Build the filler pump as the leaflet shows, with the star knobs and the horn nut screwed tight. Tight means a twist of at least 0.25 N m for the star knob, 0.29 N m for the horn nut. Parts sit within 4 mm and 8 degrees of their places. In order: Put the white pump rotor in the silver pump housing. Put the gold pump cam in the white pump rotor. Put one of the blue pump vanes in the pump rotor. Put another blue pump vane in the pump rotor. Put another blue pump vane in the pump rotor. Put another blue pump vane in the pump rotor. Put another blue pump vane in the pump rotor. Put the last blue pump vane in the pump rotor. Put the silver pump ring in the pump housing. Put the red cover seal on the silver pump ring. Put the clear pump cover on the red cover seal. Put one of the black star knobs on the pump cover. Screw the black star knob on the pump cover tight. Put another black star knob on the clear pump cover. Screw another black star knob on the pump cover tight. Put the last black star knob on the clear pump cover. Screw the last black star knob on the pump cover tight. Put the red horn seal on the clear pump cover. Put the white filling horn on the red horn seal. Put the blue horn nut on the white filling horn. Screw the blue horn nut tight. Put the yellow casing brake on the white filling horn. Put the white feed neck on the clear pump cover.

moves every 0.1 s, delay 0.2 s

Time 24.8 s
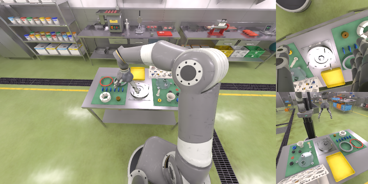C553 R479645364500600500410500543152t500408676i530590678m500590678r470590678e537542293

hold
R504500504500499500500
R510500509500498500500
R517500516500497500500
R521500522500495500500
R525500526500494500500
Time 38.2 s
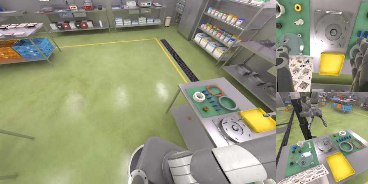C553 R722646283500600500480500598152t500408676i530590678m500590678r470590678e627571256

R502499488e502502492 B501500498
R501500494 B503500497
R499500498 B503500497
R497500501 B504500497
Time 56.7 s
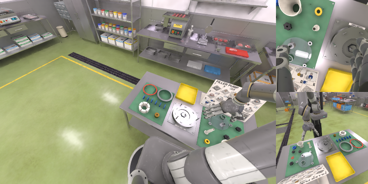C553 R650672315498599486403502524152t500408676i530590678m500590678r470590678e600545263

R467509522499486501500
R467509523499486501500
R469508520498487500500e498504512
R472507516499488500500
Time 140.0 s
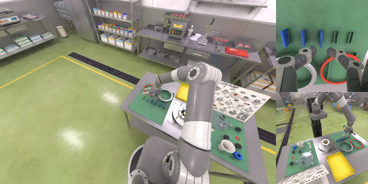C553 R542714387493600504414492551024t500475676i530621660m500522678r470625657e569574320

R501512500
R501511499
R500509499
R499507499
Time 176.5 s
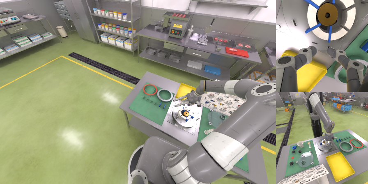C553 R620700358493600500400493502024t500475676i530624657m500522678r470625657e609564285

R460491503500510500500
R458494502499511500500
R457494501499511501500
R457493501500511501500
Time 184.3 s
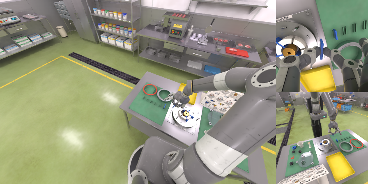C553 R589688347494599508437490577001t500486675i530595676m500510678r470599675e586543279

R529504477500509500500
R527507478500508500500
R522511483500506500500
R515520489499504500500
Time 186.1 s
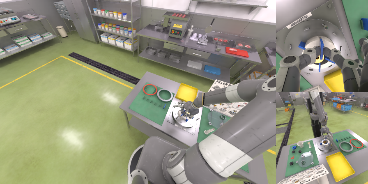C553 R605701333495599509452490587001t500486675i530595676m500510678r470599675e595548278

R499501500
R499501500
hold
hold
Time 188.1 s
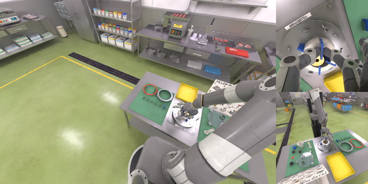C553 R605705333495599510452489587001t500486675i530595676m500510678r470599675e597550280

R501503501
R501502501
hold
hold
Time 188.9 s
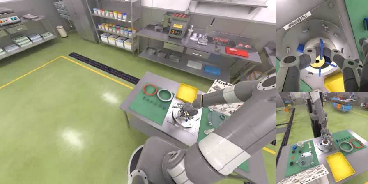C553 R605706333495599510452489587001t500486675i530595676m500511678r470598675e597551281

Rt500497500m500503500
Rt500496500m500504500
Rt500491500i500514493m500509500r500512493
Rt500493500i500520489m500508500r500518488
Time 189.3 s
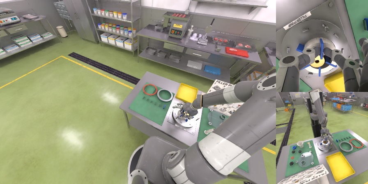C553 R605706333495599510452489587008t500483676i530595676m500514678r470599675e597551281

Rt500495500i500520488m500506500r500517488
Ri500515489r500513489
Ri500511492r500509493
Rt500499500i500507494r500506495
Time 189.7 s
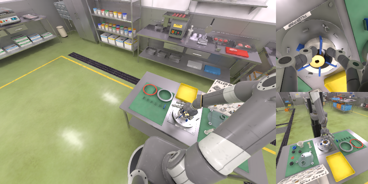C553 R605706333495599510452489587022t500476676i530615665m500522678r470617664e597551281

hold
Ri500502498
Ri500504496r500504496
R500500499r500503497
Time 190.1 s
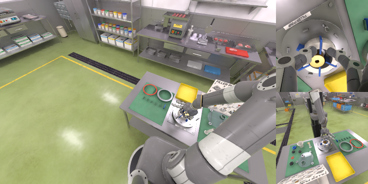C553 R605706333495599510452489587023t500475676i530622660m500522678r470621661e597551281

R498500494
R495499488i500504496r500503497
R493499485r500503497
R493500486
R493500487r500503497
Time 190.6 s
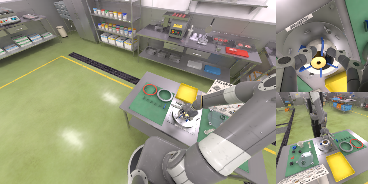C553 R604706330495599510452489587023t500475676i530622660m500522678r470620661e596549279

R493501488r500503497
R495505491r500503497
R497510495r500503497
R499513499
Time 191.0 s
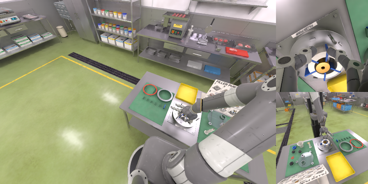C553 R601706325495599510452489587023t500475676i530622660m500522678r470618663e595548278

R500514500
R501508501
R502503501r500506495
R502500501
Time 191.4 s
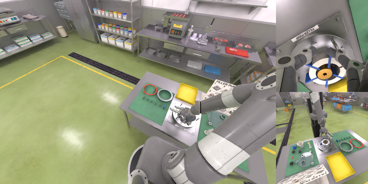C553 R601711324495599510452489587023t500475676i530622660m500522678r470616665e596551281

R502500501
R502499501r500505496
R502499501r500505496
Rr500505496
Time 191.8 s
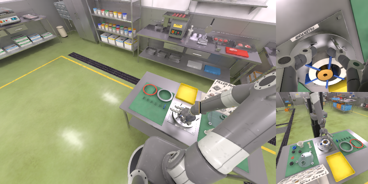C553 R602712324495599510452489587023t500475676i530622660m500522678r470618663e597552282

R501500501r500504496
hold
hold
R500500500
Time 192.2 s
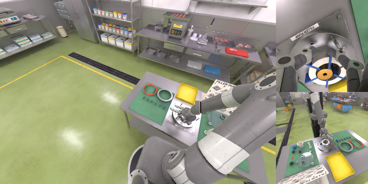C553 R602712325495599509452489587023t500475676i530622660m500522678r470623658e597552282

R498499499
R498498499
R497496498
R497491498
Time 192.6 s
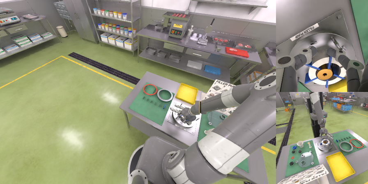C553 R601712324495599510452489587023t500475676i530622660m500522678r470624657e597551281

R498485498
R500480499
R502480500
R502488501
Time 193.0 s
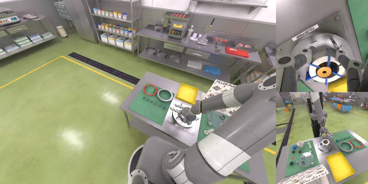C553 R601707324495599510452489587023t500475676i530622660m500522678r470624657e594547277

hold
hold
R499500500
hold
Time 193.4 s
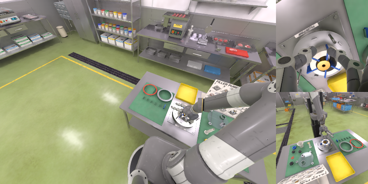C553 R601702324495599510452489587023t500475676i530622660m500522678r470624657e594545274

hold
hold
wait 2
R500491501
R499483503500499500500
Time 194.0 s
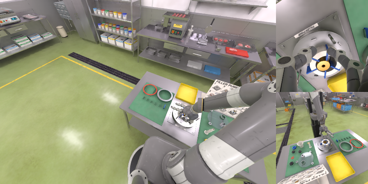C553 R601702324495599510452489587023t500475676i530622660m500522678r470624657e594545274

R495482509500497500500
R490484519499494500500
R485488530499490500500
R481492538499488500500
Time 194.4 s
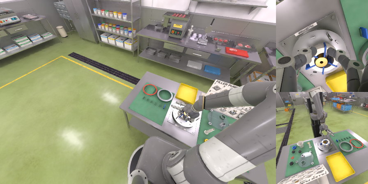C553 R599696327495599509449489585023t500475676i530622660m500522678r470624657e590542272

R480493539500487500500
R480492538500487500500
R481493537500487500500
R480497537500487500500
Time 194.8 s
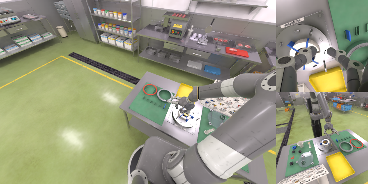C553 R592692343494600507434490575023t500475676i530622660m500522678r470624657e589545279

R478506532500488499500
R475515525500489499500
R473523520500490500500
R475528516500491500500
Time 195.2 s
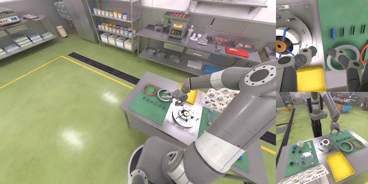C553 R582693358493600505421492561023t500475676i530622660m500522678r470625657e587551290

R482530510501494500500
R490529505501497500500
R496525501
R499521499
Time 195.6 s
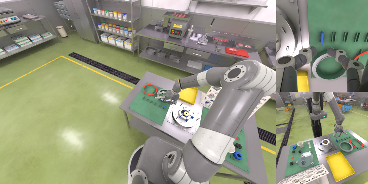C553 R573705364493600504415492551023t500475676i530622660m500522678r470625657e587560301

R500512499
hold
hold
hold
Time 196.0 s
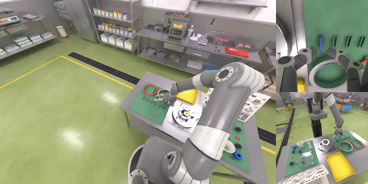C553 R572712364492600504414492551023t500475676i530622660m500522678r470625657e587563304

hold
R501500500
hold
hold
R500500501
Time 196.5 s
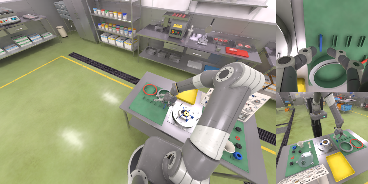C553 R573712364493600504414491551023t500475676i530622660m500522678r470625657e587563304

hold
R500500500
hold
R500502499
R500505499
R500509499
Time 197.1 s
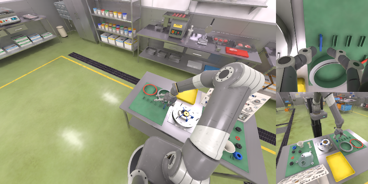C553 R573712365493600504414491551023t500475676i530622660m500522678r470625657e587564304

R500511499
R500512499
R499511500
R499511500
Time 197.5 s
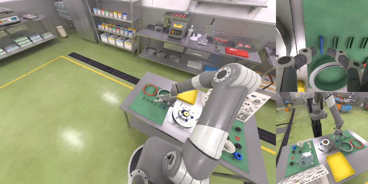C553 R573717364492600504414491551023t500475676i530622660m500522678r470625657e587566307

R500509500
R500507500
R500504499
hold
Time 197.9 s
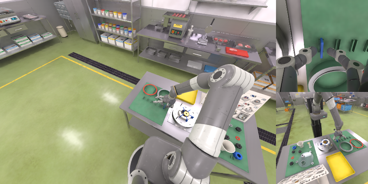C553 R572721364492600504414491551023t500475676i530622660m500522678r470625657e587569309

hold
hold
Rt500505500i500503497m500495500
hold
Rm500495500
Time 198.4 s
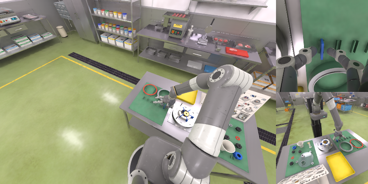C553 R572722364493600504414491551022t500476676i530622660m500522678r470625657e587569309

Rt500505500m500495500
Rt500505500m500495500
Rm500495500
Rt500505500m500495500
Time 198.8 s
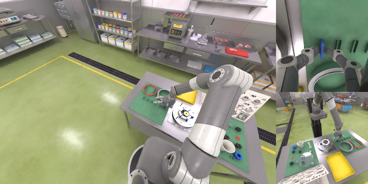C553 R572722364493600504414491551009t500482676i530621660m500515678r470625657e587569309

Rt500505500m500495500
Rm500494500
Rt500502499i500503497m500494497r500499501
Rt500505497i500499500m500489494r500494505
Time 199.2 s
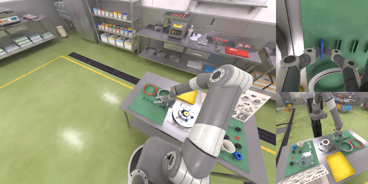C553 R572722364493600504414491551002t500486676i530621660m500512679r470625657e587569309

Rt500509496i500496503m500485492r500493506
Rt500509496i500494505r500492506
Rt500509496i500495503r500492506
Ri500497502m500486494r500492506
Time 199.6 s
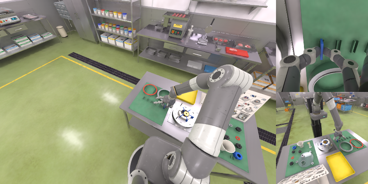C553 R572722364493600504414491551001t500486676i530613667m500510678r470618662e587569309

Ri500497502r500492505
Ri500493504r500492505
R500498500i500494504r500492505
R500496500i500495503r500492505
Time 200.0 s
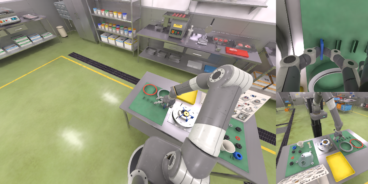C553 R572722364493600504414491551001t500486675i530608670m500510678r470608669e587569309

R500493499i500496502r500492504
R500491500i500498501r500493503
R501490501i500498501r500494503
R501489501i500497501
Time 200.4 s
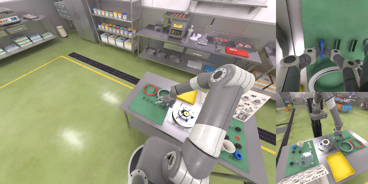C553 R572719364493600504414491551001t500486675i530602673m500510678r470598675e587567308

R500490500
R500493499
R500496500i500496501
R500498500
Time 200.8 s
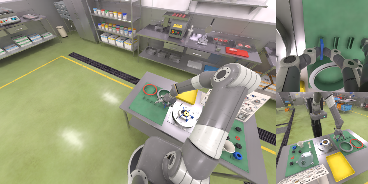C553 R573715364493600504414491551001t500486675i530599675m500510678r470595676e587565306

hold
hold
R500491500
R500483501
R500480500
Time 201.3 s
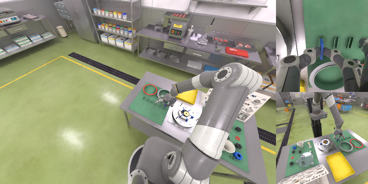C553 R573714364492600504414491551001t500486675i530595676m500510678r470595677e587563304

R501479499
R502476498500502500500
R503475497500506500500
R506480496500510500500
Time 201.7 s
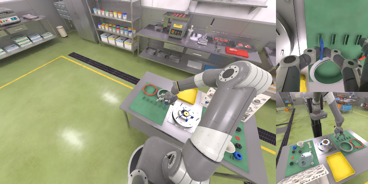C553 R573705364493600504415491551001t500486675i530595676m500510678r470595677e586557299

R508487495499514500500
R510491495499516500500
R510492495500516500500
R511492494500516500500
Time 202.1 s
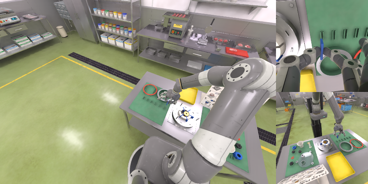C553 R575697362494600505425492565001t500486675i530595676m500510678r470595677e584552294

R511492494500517500500
R510493494500517500500
R510492494500516500500
R510492494499516500500
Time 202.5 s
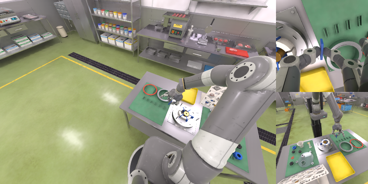C553 R580694359495600507444491582001t500486675i530595676m500510678r470595677e582548291

R510492494499516500500
R510493494500516500500
R511494494500517500500
R512495494500517500500
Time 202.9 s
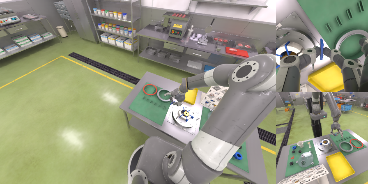C553 R584690356497600508466492594001t500486675i530595676m500510678r470595677e579545288

R512497493500517500500
R514499492500516500500
R516501490500516500500
R516502490500516500500
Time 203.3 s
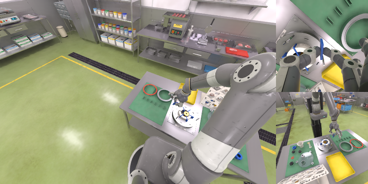C553 R589688353499600508492491599001t500486675i530595676m500510678r470595677e578543286

R516502491500517500500
R515502491500517499500
R515502491499516499500
R516501491499516500500
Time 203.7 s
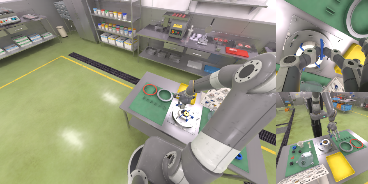C553 R596689349501600509518491598001t500486675i530595676m500510678r470595677e577543285

R516502491500516500500
R515505491500515500500
R513510492500513500500
R509520496500509499500
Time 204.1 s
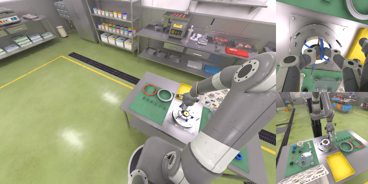C553 R602690346503600508538492592001t500486675i530595676m500510678r470595677e577543285

R504527498500505499500
R501522500
R500512500
R500506500
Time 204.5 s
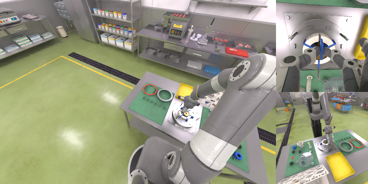C553 R606699343504600507552492585001t500486675i530595676m500510678r470595677e580548291

R499504500
hold
hold
hold
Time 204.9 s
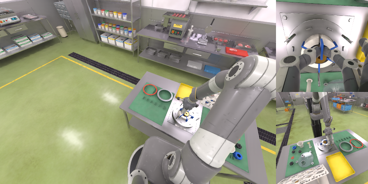C553 R606702344505600507552492585001t500486675i530595676m500510678r470595677e580549292

hold
hold
R500500499
R499500499
hold
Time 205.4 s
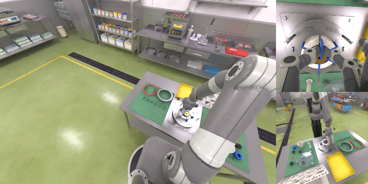C553 R606702343505600507552492585001t500486675i530595676m500510678r470595677e580549292

R498501499
hold
hold
R500500500
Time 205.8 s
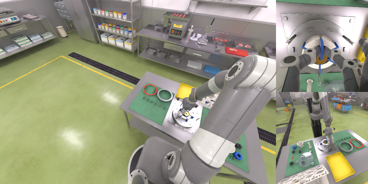C553 R605702343505600507552492585001t500486675i530595676m500510678r470595677e580549293

R500500500500500501500
hold
R500500500
hold
hold
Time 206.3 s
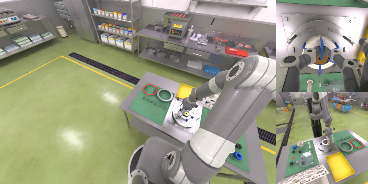C553 R605702343504600507552492585001t500486675i530595676m500510678r470595677e581549292

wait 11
R500500501
hold
hold
hold
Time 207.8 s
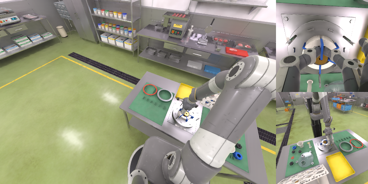C553 R605702343504600507552492585001t500486675i530595676m500510678r470595677e581549292

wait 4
R500501500
hold
R500502500
R500502500
R500502500
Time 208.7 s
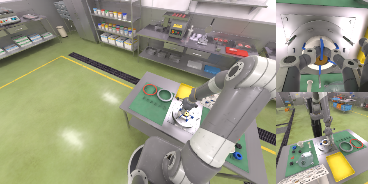C553 R605703343504600507552492585001t500486675i530595676m500510678r470595677e581549293

R500502500
hold
hold
R500500500
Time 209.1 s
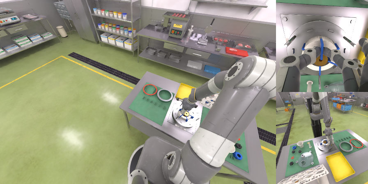C553 R605704343504600507552492585001t500486675i530595676m500510678r470595677e581550293

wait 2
R500501500
R500502500
R500503499
R500503499
R501503499
R501503499
